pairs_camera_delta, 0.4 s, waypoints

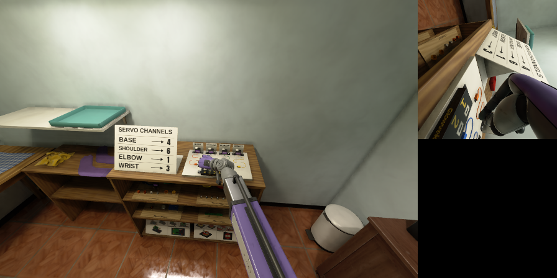R -22 165 904, 4 20 98, -98 -20 8, 0, tips 9 46 120, 20 39 115, 6 35 74, -9 31 78, -18 32 70. Base. Camera 705, 0 -84 -55

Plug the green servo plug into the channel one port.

position x=+5 y=-9 z=-7 rotation rx=-2.2 ry=+2.0 rz=+4.4 thumb thumb_x=+6 thumb_y=-8 thumb_z=+2 index index_x=-4 index_y=+18 index_z=+7 middle middle_x=+0 middle_y=+1 middle_z=+12 ring ring_x=+0 ring_y=+0 ring_z=+0 little little_x=+1 little_y=+1 little_z=+0 | base forward=+0 left=+0 turn_left=+0.0
